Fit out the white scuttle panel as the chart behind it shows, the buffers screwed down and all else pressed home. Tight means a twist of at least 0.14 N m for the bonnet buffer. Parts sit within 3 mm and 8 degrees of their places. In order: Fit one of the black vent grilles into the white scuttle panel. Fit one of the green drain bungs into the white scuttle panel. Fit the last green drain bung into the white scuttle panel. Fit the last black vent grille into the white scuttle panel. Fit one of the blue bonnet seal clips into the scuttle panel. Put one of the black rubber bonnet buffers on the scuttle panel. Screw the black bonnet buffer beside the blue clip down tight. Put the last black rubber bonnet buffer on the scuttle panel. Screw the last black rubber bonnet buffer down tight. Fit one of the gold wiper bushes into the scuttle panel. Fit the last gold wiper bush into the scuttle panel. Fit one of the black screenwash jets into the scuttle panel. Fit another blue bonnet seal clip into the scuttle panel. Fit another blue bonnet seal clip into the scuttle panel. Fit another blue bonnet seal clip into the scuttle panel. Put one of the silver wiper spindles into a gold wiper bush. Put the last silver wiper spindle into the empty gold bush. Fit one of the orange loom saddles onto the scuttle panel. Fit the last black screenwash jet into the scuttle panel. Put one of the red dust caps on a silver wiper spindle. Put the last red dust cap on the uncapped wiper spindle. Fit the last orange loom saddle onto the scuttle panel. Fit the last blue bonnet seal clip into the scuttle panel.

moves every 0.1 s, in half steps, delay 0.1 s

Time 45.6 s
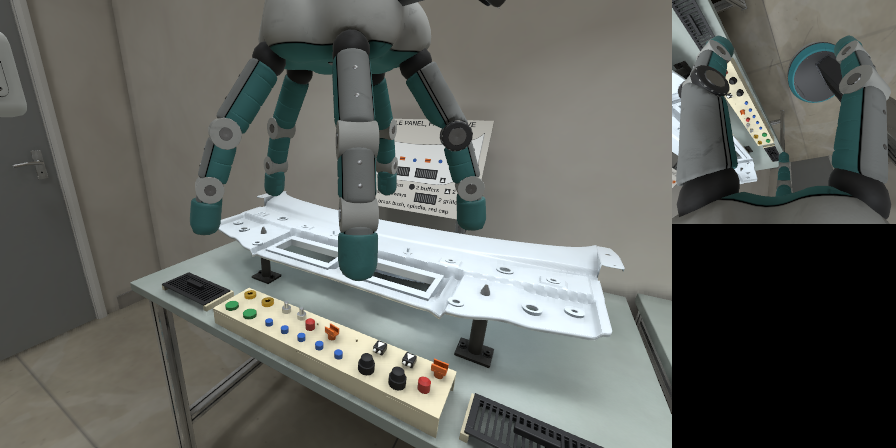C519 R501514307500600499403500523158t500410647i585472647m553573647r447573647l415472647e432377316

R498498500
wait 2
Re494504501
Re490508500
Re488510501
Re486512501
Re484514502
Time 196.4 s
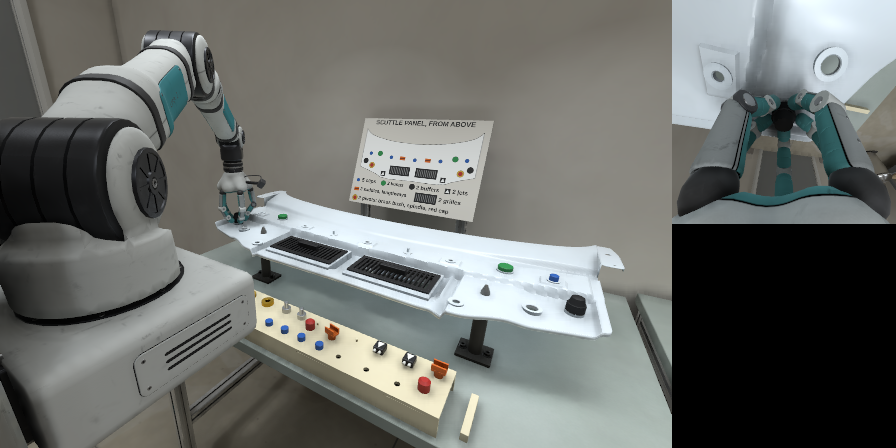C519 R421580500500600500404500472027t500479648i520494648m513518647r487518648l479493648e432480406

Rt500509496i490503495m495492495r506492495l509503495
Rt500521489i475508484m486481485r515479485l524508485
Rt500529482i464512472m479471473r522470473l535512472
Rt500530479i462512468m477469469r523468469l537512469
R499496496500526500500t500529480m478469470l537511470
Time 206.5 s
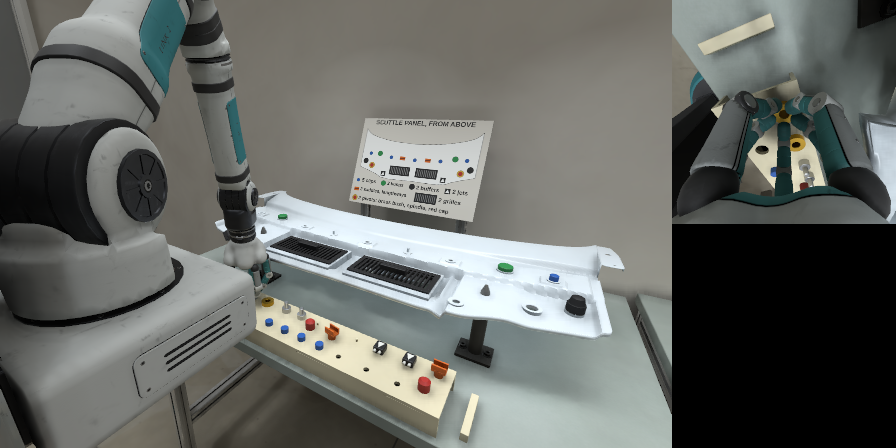C519 R447605429500600510597502474014t500486644i515494645m510512645r491513644l485494644e445449383

Ri471510476m481475476r518475477
hold
hold
R501494496
R500480494
R498460490
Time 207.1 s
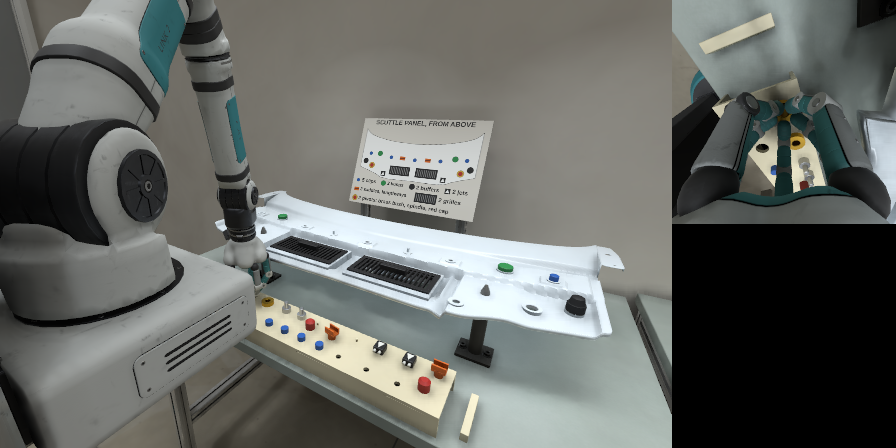C519 R447604429500600509597502474014t500486644i515494645m510513645r491513644l485494644e445448382

R495442489
R491428496498500499500
R488420509496500499500
R483410523494500501500
R479404532494500501500
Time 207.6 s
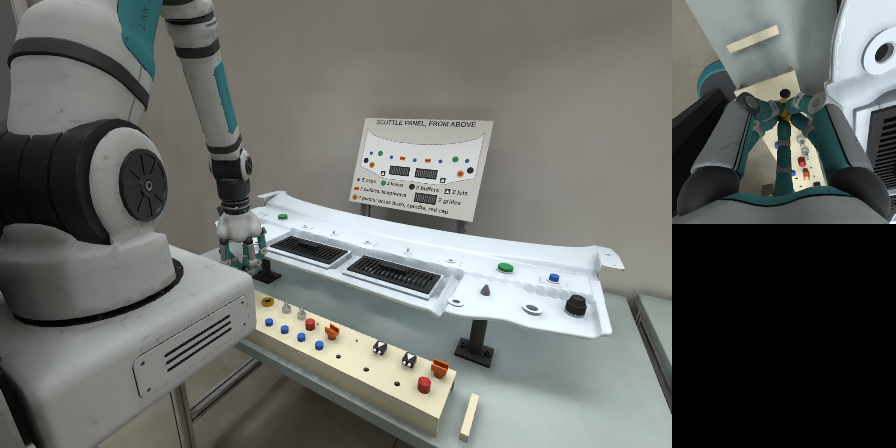C519 R444584430500600507597501474015t500486644i515494645m510513645r491513644l484494644e442438367

R476410553494500501500
R475426572
R475450589
R475470597
R476484603
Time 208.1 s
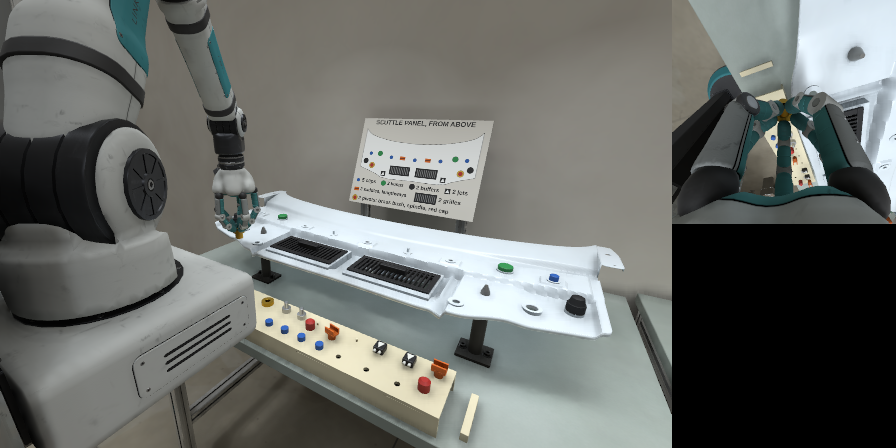C519 R437567451500600504597501474015t500486644i515494645m510513645r491513644l484494644e440439370

R476490603504500499500
R479492596
R480492587
R485494572504500501500
R489496554
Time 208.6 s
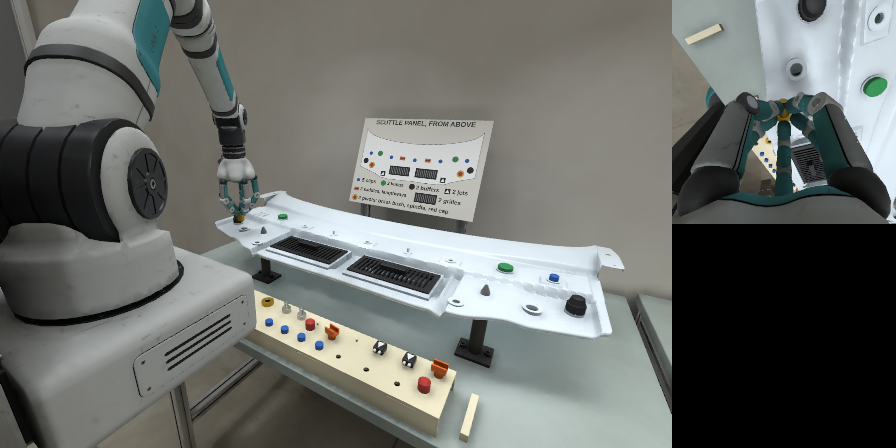C519 R431566477500600506597501474015t500486644i515494645m510513645r491513645l484494644e437451385

R492498535
R495500522
R499500513502500500500
R500502508
R503504503
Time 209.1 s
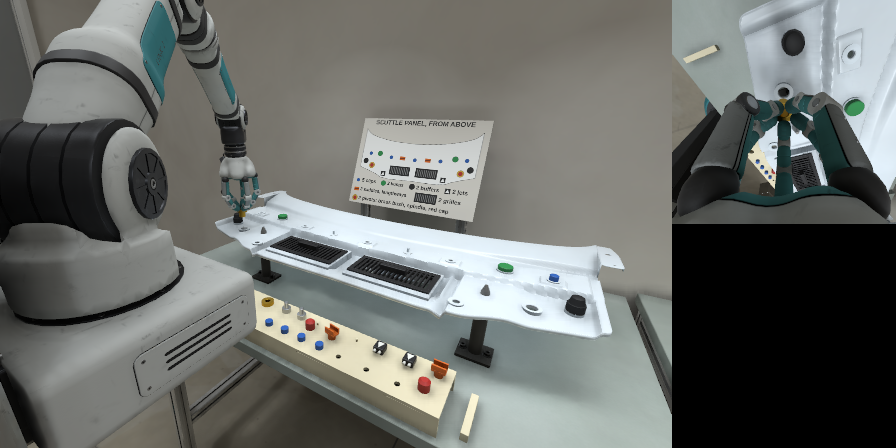C519 R430566484500600507597501474015t500486644i515494645m510513645r491513645l484494644e436455390

R503506497
R503504495
hold
hold
hold
R501508496
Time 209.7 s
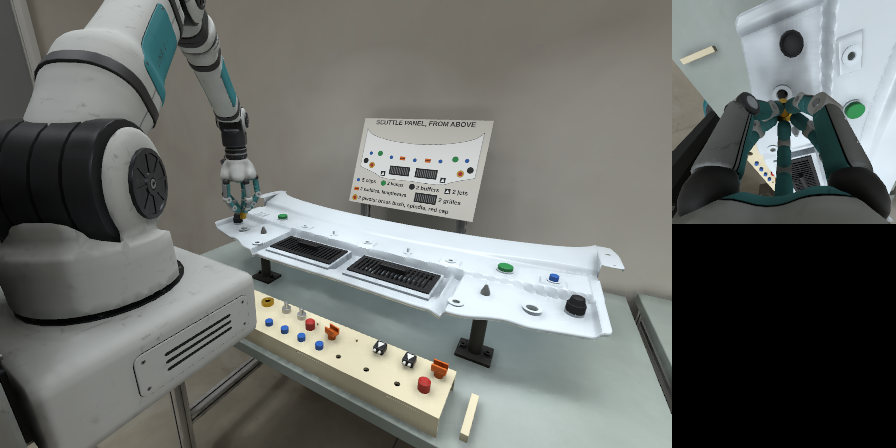C519 R431568484500600507597501474015t500486644i515494645m510513645r491513645l484494644e437456390

R501522496
R500530498
R500528498
R499522496
R501514498
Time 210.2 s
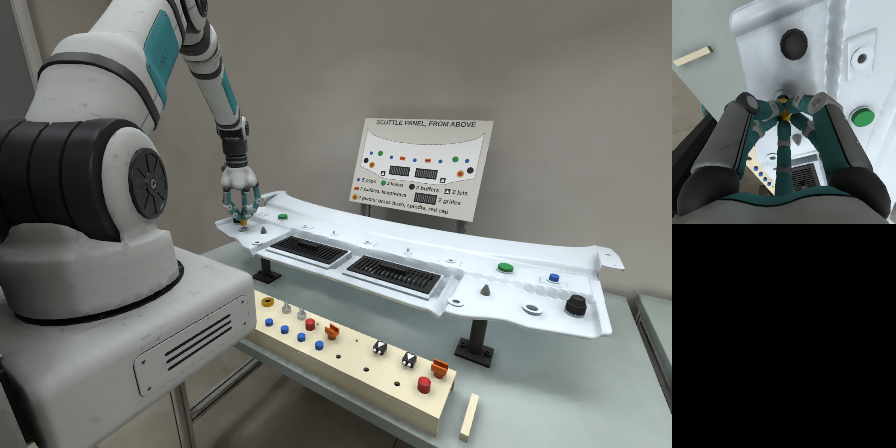C519 R430575484501600507597501474015t500486644i515494645m510513645r491513645l484494644e436459393

R501510498
R501508498
hold
hold
hold
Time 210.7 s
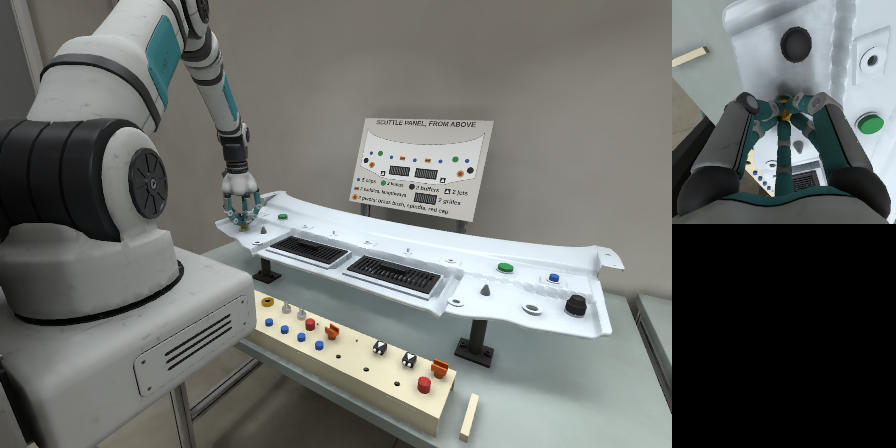C519 R430577484500600507597501474015t500486644i515494645m510513645r491513645l484494644e436460393

R501506496
R501516496
R500520498
R500520498
R501526498
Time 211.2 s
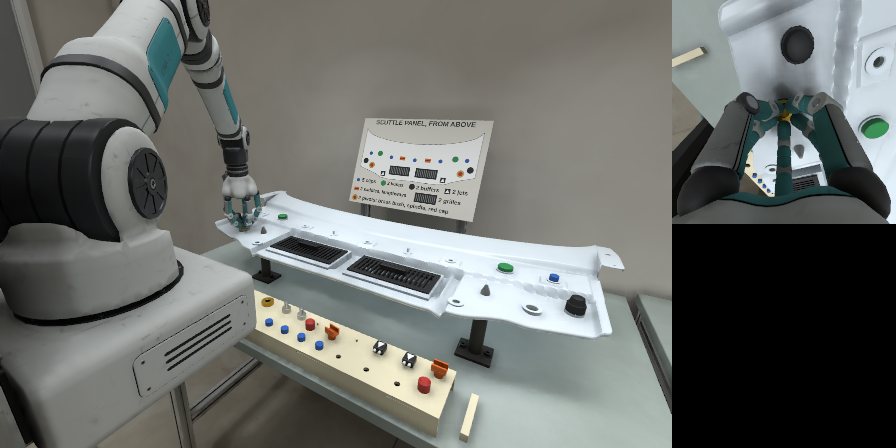C519 R430579484501600508597501474015t500486644i515494645m510513645r491513644l484495644e436461394

R501530498
R500530498
R500528498
R500520498
R501510498
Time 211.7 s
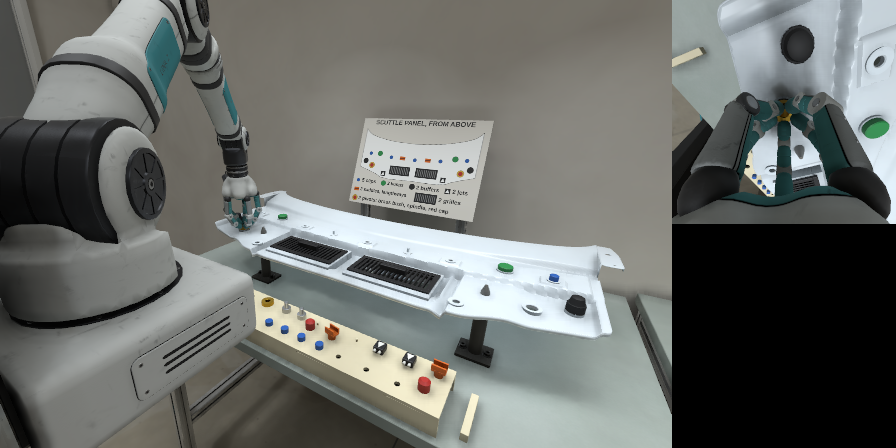C519 R431580484501600508597501474015t500486644i515495645m510513645r491513645l484495644e436461395

R501502498
R500494498
R500494498500500502500
hold
hold
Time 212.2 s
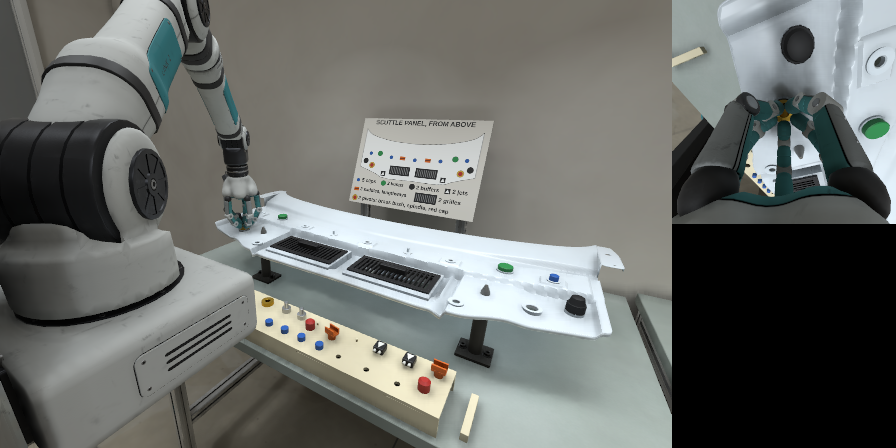C519 R431580484500600507597501474015t500486644i515494645m510513645r491513645l484495644e436460394

R500494498t500518488i473509479m483477479r517477480l526509480
Rt500507495i486505490m491488490r509488491l514505491
Rt500493501i503500499m501502499r498502500l497500500
Rt500488502i509498501m505508501r494507502l491498502
Rt500487503i510497502m506509502r493509502l490497502
Rt500493502r495507502
Ri503499501m502503501r498503501l497499501
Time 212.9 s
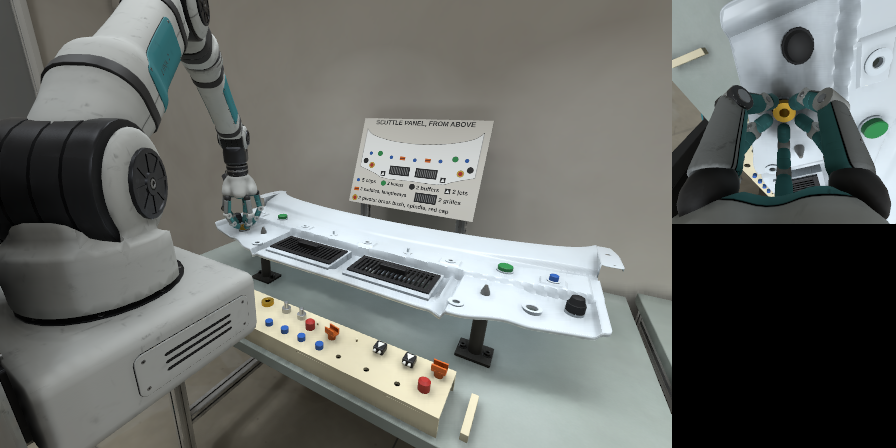C519 R430579484500600507597502474035t500474646i524492646m515520646r485520646l476492646e436460394

hold
R501492498
R501480496
R500464494
R502452491
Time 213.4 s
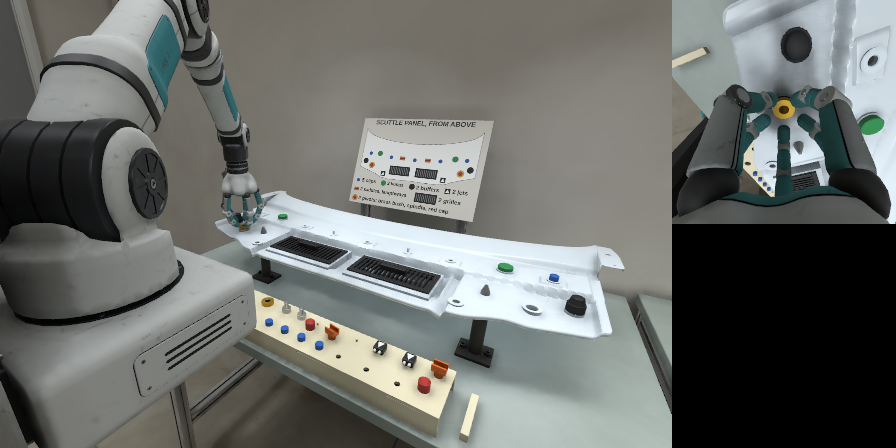C519 R430575484500600507597502474036t500474647i525492646m515521646r484521647l475492647e436458392

R505452478
R510468456
R514484433498500500500
R518496413
R521502400
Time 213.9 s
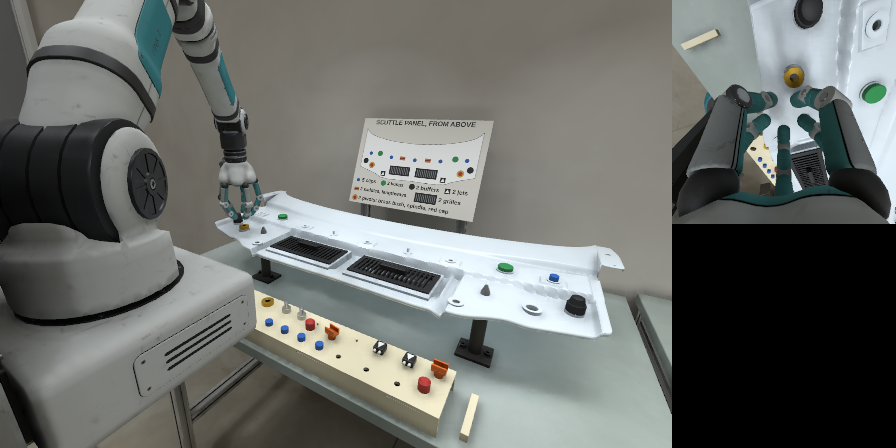C519 R433568470500600507597502474036t500474647i525492646m515521646r484521647l475492647e438448382

R521502396498500499500
R523504395
R526510397
R531520400
R537530406500500500500
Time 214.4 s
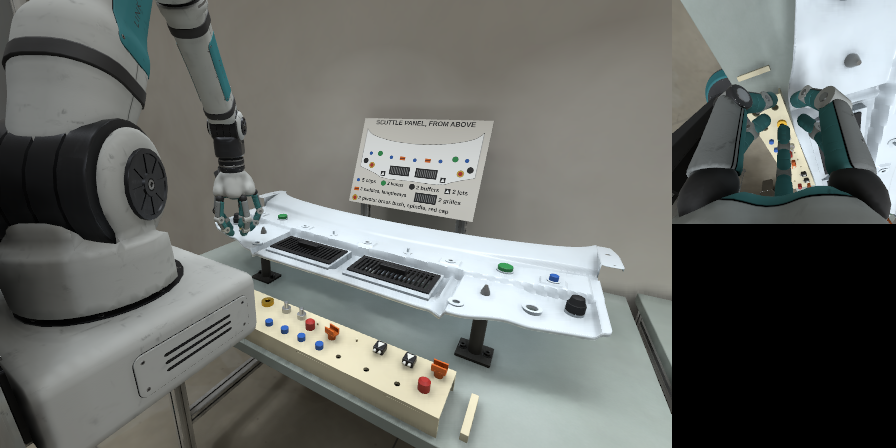C519 R440571442500600506597501474036t500474647i525492646m515521646r484521647l475492647e441437366

R545542417502500500500
R550552426505500497500
R549558438505500497500
R546556452506500499500
R540548463506500499500
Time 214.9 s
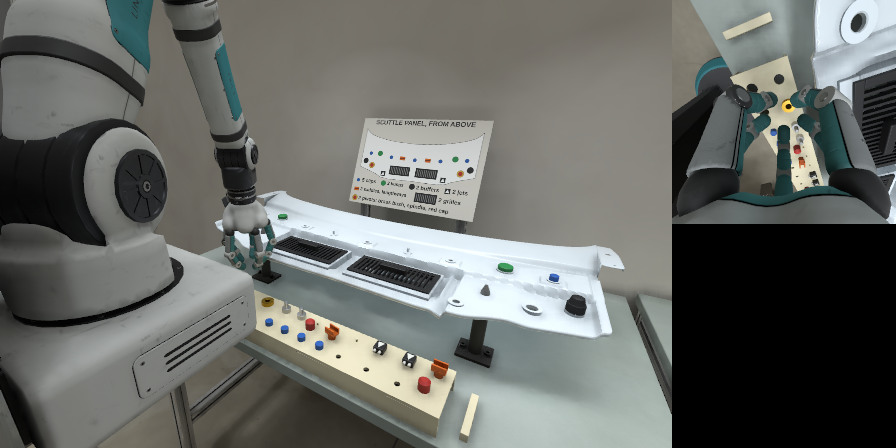C519 R452586424501599511597501474036t500474647i525492646m515521646r484521647l475492647e446436364

R532536471506500499500
R521526478
R513516486501500498500
R508510492
R506508492
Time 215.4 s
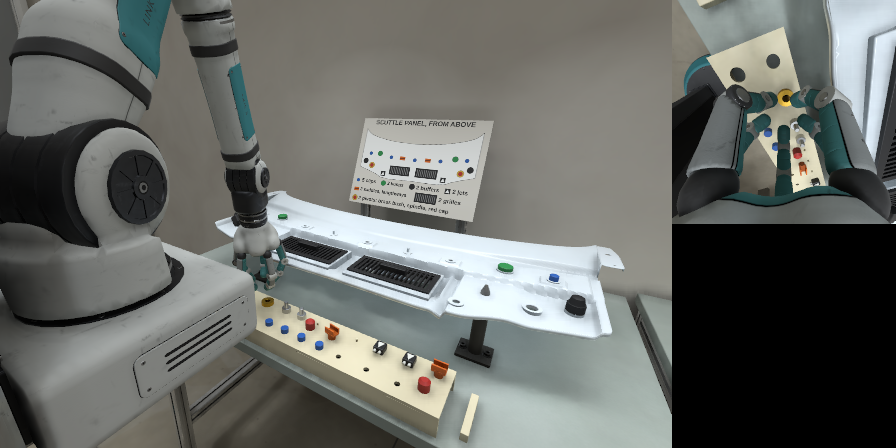C519 R458593419503599513597501474036t500474647i525492646m515521646r484521647l475492647e449439368

R507508494
R507508494
R503506497
hold
hold
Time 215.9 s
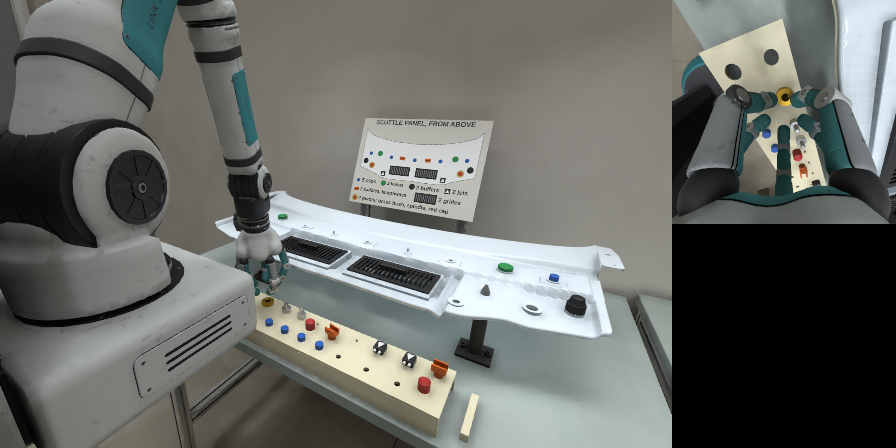C519 R459595419503599513597501474036t500474647i525492646m515521646r484521647l475492647e450440370

R501498496
hold
R501502498
R502510500
R502522501
R503534503502500500500
R503538505
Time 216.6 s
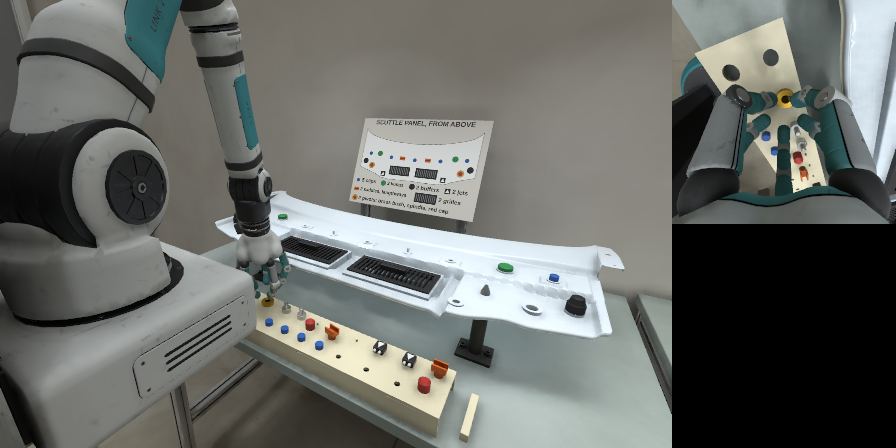C519 R459599419503599513597501474036t500474647i525492646m515521646r484521647l475492647e451443375

R503532505498500500500
R503524503496500501500
R502516501494500501500
R502508500
hold
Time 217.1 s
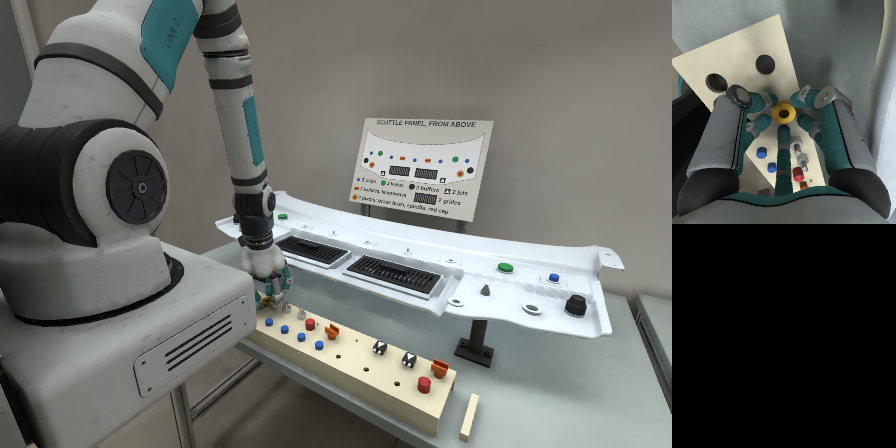C519 R460606421502599510597500474036t500474647i525492646m515521646r485521646l476492646e452448381

Rt500502500i499500500m499499500r501499500l500500501
R500504498t500505500i496501500m497496500r502497500l503501501
Rt500505500
Rt500505500i496501500m497496500r502497501l503501501
Rt500505500i496502500m497496500r502497501l503501501
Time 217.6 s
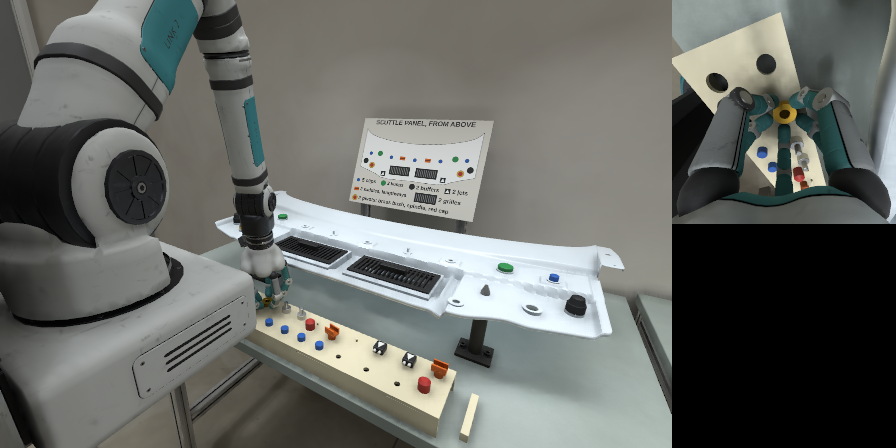C519 R460606420502600509597500474028t500478647i522493646m513518647r487518646l480493646e452448381

Rt500501500i495502500m500499500r502497501l503501501
Rt500500499i500500499m500500499l499500500
Rt500511494i487504492m491487492r507489493l512504493
Rt500521488i474508483m483477483r515479484l524508484
R500504500500500502500t500527482i467511475m479471474r520473474l532511475
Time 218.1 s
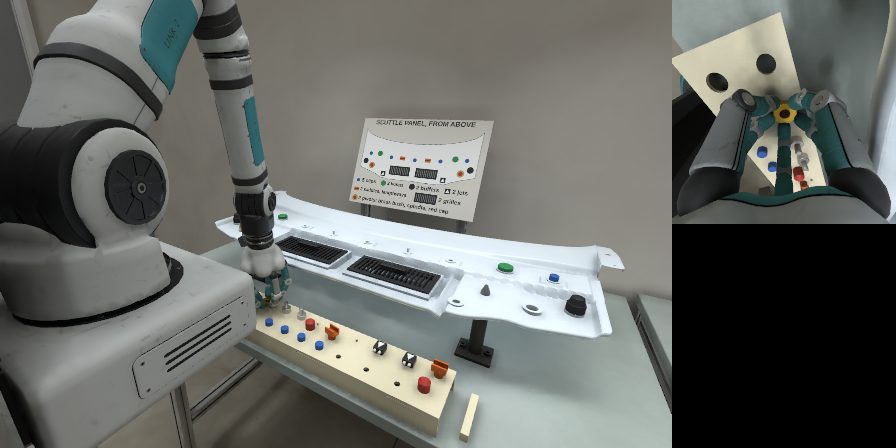C519 R460606420502600510597500474023t500480646i519494646m512516646r489515646l482494645e452448381

Rt500526483i470510478m480472476r520473475
R501506498i471510478
Rt500520487i470510477r517476478l529510478
hold
hold
R501496498
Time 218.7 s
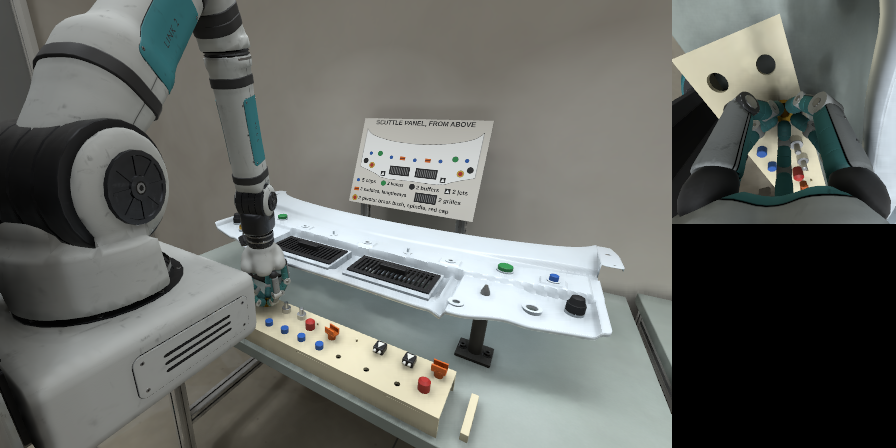C519 R460606421502600510597501474015t500486644i516494645m510513645r491513644l485495644e452447380

R501482496
R498462490
R499450486
R508450482
R523456478
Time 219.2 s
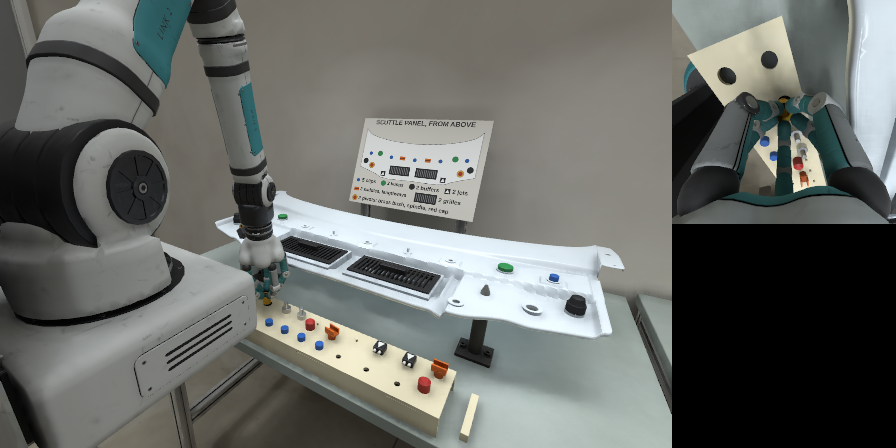C519 R460598419502600510597501474015t500486644i516495645m510513645r491513644l485495644e451441371

R545456466498500499500
R565454455496500499500
R575452446
R579450445496500499500
R581450443494500500500
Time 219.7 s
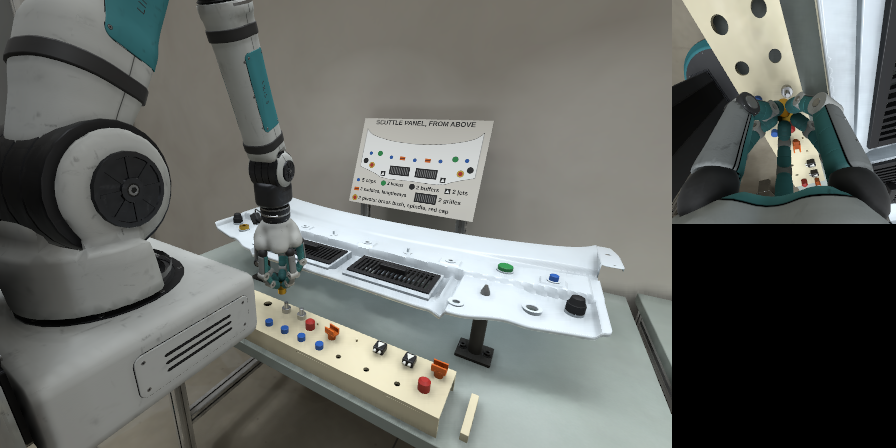C519 R475585408502600508597501474015t500486644i516495645m510513645r491513644l485495644e455433355

R581450445
R584450446496500499500
R586454448
R592460455496500499500
R596466462
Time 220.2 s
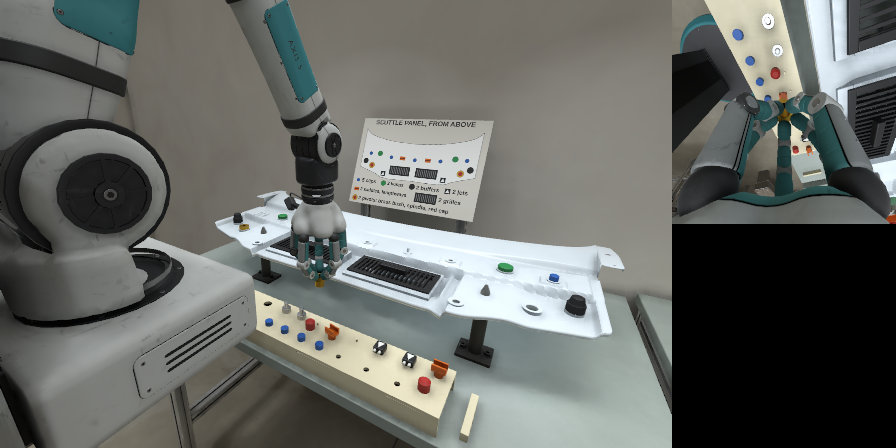C519 R497572393501600505597500474015t500486644i516495645m510513645r491513644l485495644e456430342

R601474469
R605482476
R609490483
R610494487500500498500
R608496488
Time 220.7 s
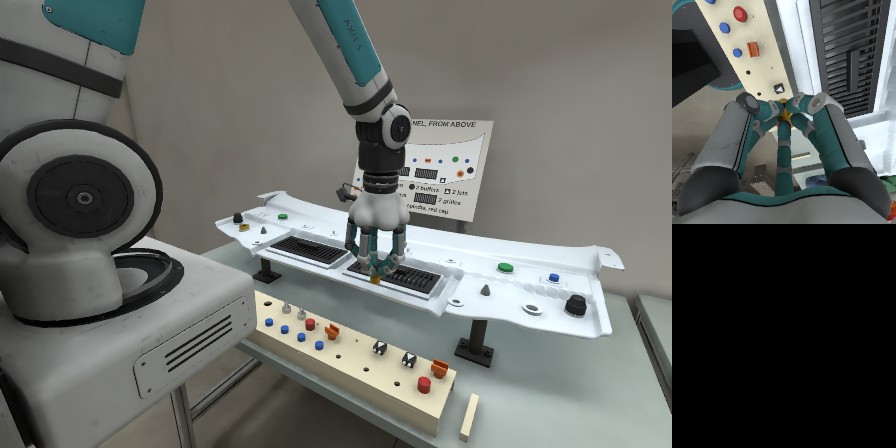C519 R526567387501600504597500474015t500486644i516495645m510513645r491513644l485495644e468433343

R608496488501500498500
R607496490
R607496490502500500500
R606496488
R606496488501500498500
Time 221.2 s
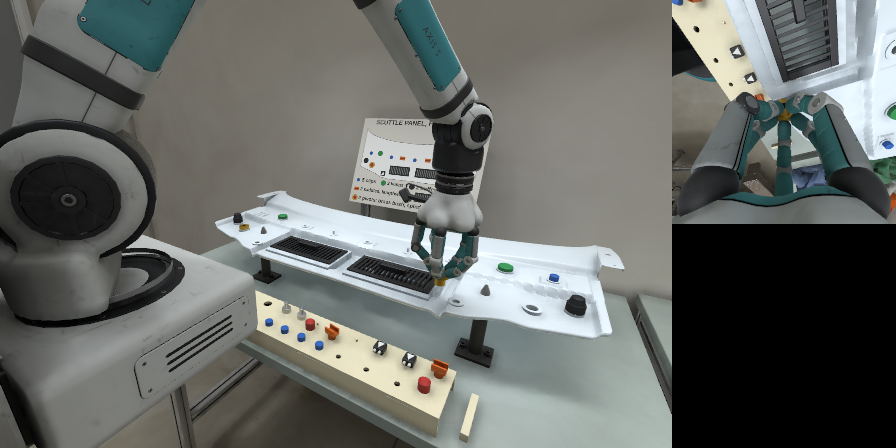C519 R556566384501600505597501474015t500486644i516495645m510513645r491513644l485495644e485442346

R602494489501500498500
R598494490502500500500
R588496490
R574496492501500498500
R554496493
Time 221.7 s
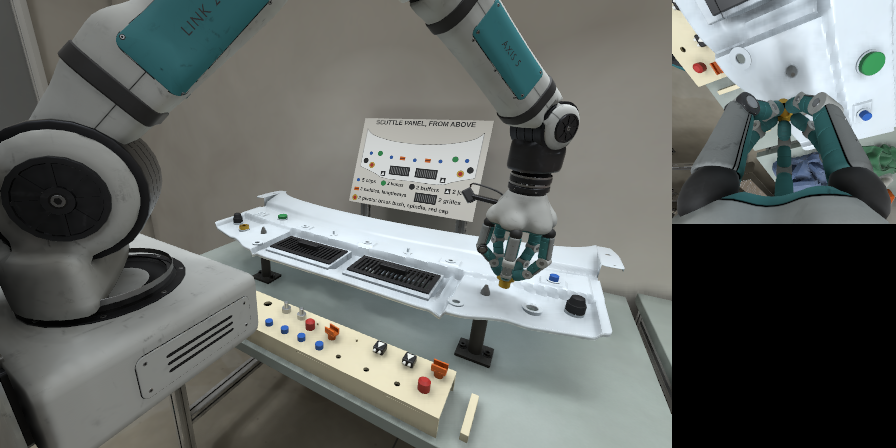C519 R583566381500600506597501474015t500486644i516495645m510513645r491513644l485495644e500453346

R536498495
R524500496
R516500496502500500500
R510500498
R507502496
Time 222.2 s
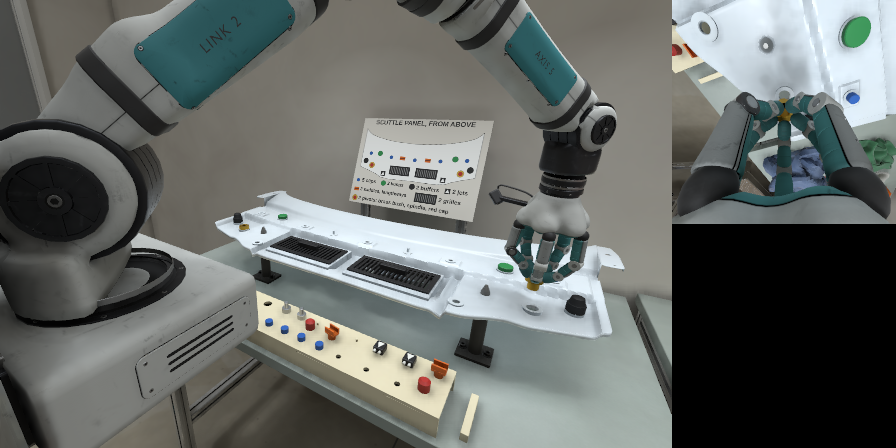C519 R592566380501600508597501475015t500486644i516495645m510513645r491513644l485495644e505458346

R505506497
R503506497
R500502498
hold
hold
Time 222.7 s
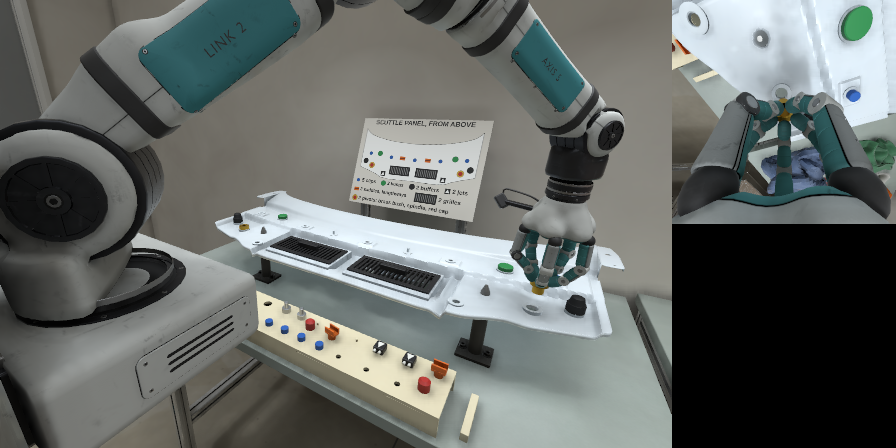C519 R593568380501600508597501475015t500486644i516495645m510513645r491513644l485495644e506459346

hold
hold
R494498501
hold
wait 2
R496510499
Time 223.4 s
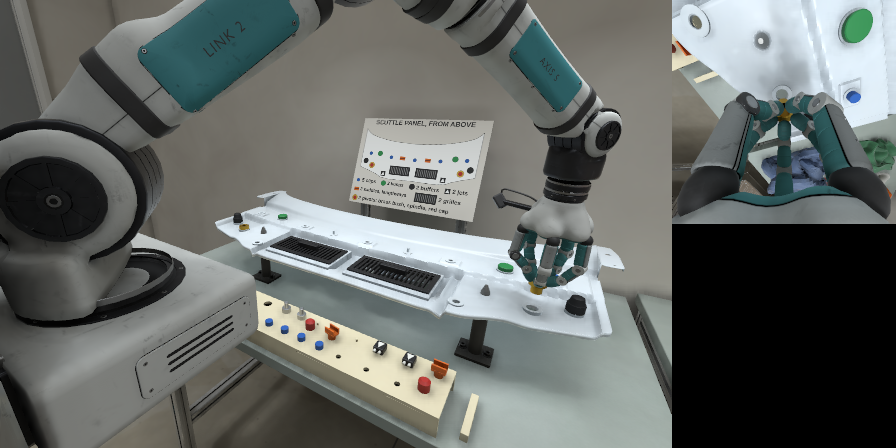C519 R592568380501600508597501475015t500486644i516495645m510513645r491513644l485495644e505459346

R496522499
R496528501500500502500
R498528500
R498522499
R498514499
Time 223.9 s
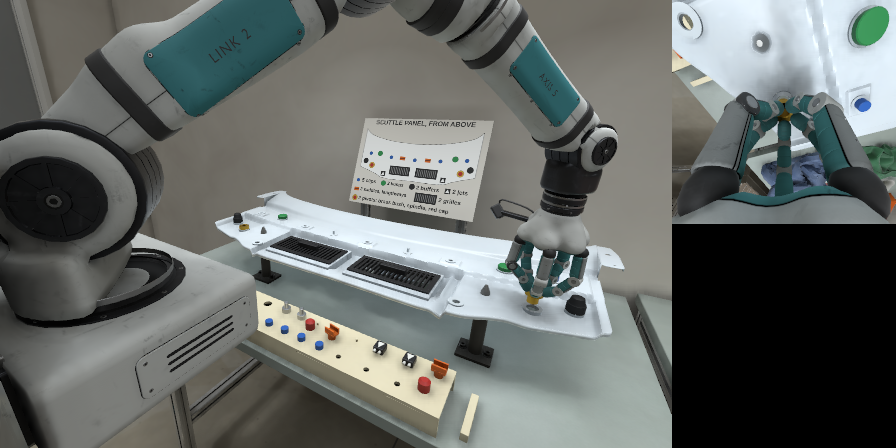C519 R592575380500600508597502475015t500486644i516495645m510513645r491513644l485495644e508462347

R498510499
R498508500
R496506501
hold
hold
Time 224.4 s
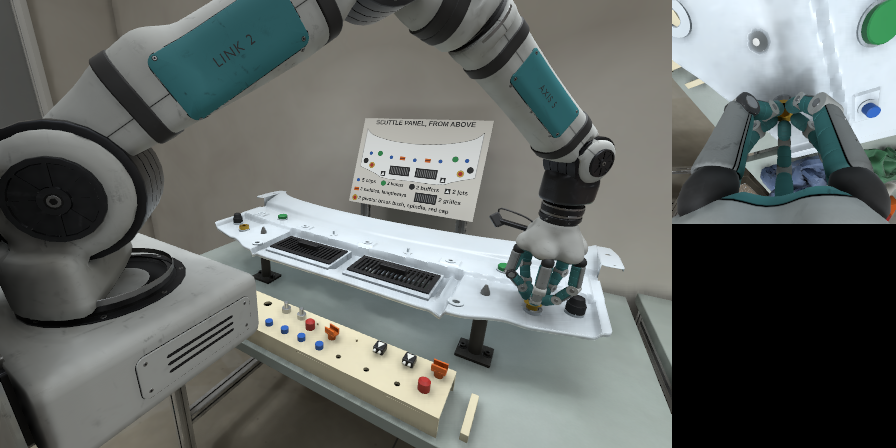C519 R592577380500600508597502475015t500486644i516495645m510513645r491513644l485495644e509463347

hold
R496506499
R496516499
R496520499
R496520501
R496526501
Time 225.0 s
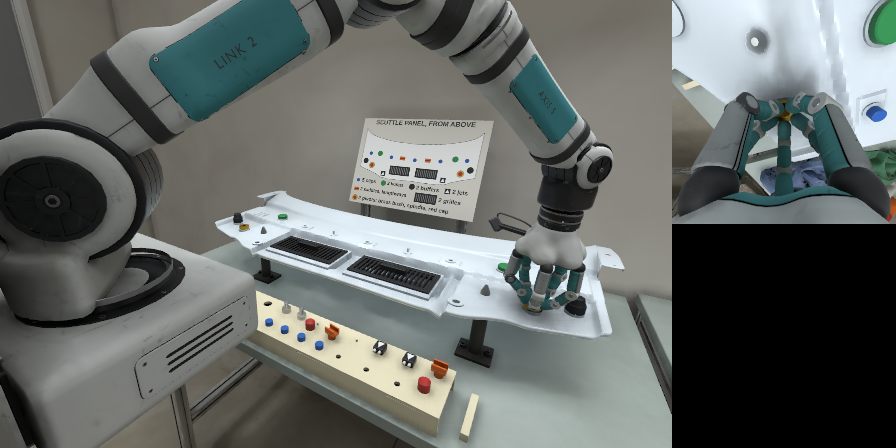C519 R592580380501600508597501475015t500486644i516495645m510513645r491513644l485495644e509464348

R496530501
R496530501
hold
R496520501
R496510501
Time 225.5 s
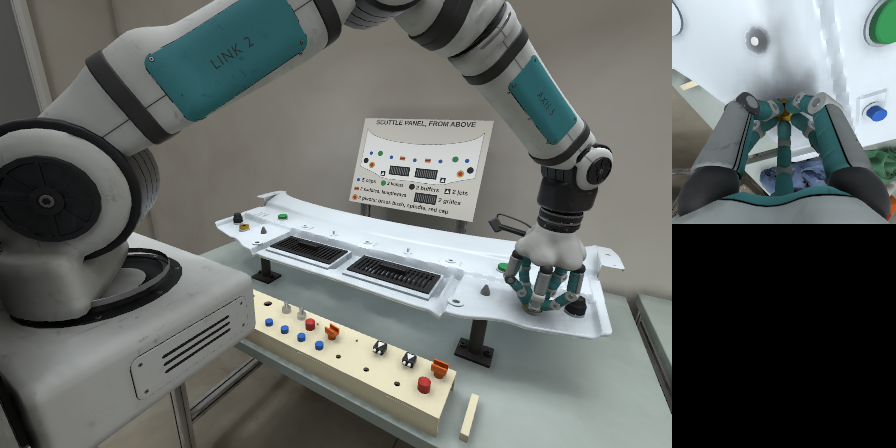C519 R592580380501600508597501475015t500486644i516495645m510513645r491513644l485495644e510464347

R494502501
R494496501
R494494501
hold
hold
R496496499500500500500
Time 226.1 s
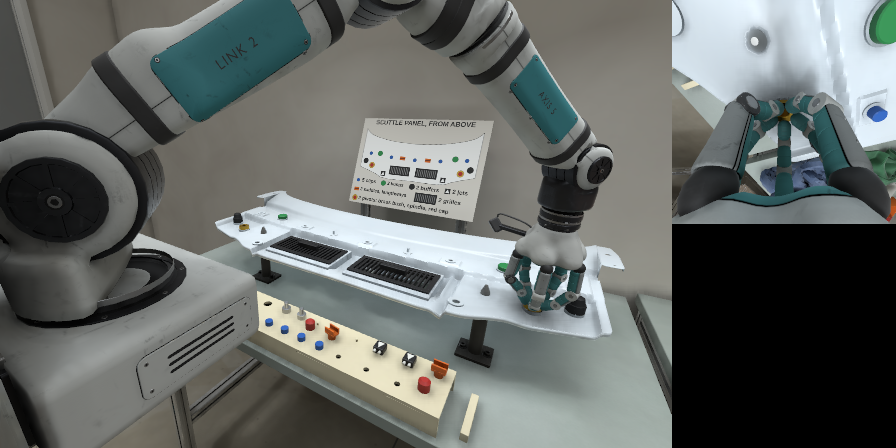C519 R592580380501600508597501475015t500486644i516495645m510513645r491513644l485495644e509464347

hold
hold
hold
R498496499500500500500
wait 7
R498498499l528509478
Rt500514490i477508482m485480482r513481484l522507484
Rt500501497i493503494m495494494r504494495l506502495
Rt500490502i506498501m504505501r495506502l493498502
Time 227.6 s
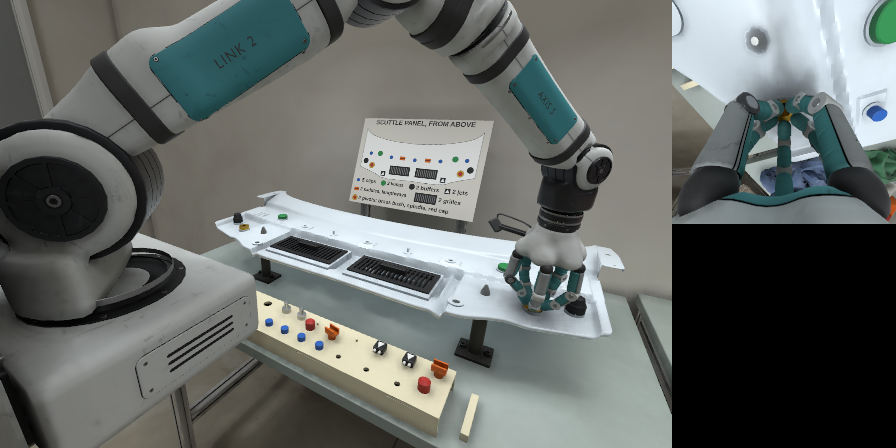C519 R592580380501600508597501475015t500486644i516494645m510513645r491513644l485495644e509463347

Rt500488503i509498502m505508502r494508503l490497503
Rt500488504i510497503m506509503r493510504l489497504
Ri505498502m503505502r496505502l494498502
Rt500499500i501499500m501502500r499501500l498500500
R498496500
